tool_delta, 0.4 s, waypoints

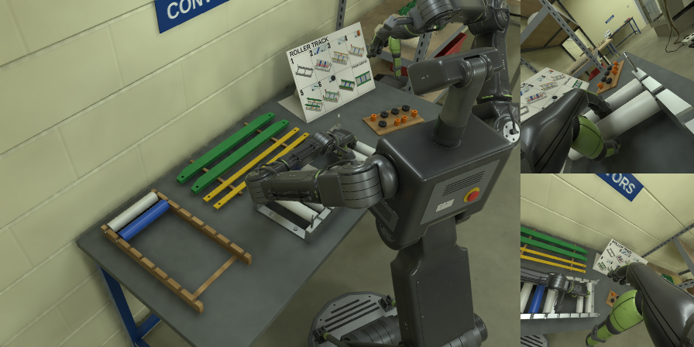R 334 634 1076, 0 100 0, -43 0 90, 96, tips 15 -12 123, 21 106 124, 4 106 125, -13 107 122, -28 104 102. L 319 1100 1245, 23 93 27, -59 36 -72, 41, tips 15 -18 124, 25 -74 126, 6 -74 125, -10 -43 56, -22 -42 50. Base. Camera 1156, 0 70 72, 100 0 0

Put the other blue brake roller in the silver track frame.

R500500500 L501499493500500500502t500500500i499497500m500499500r500502506l500502505 B500500500
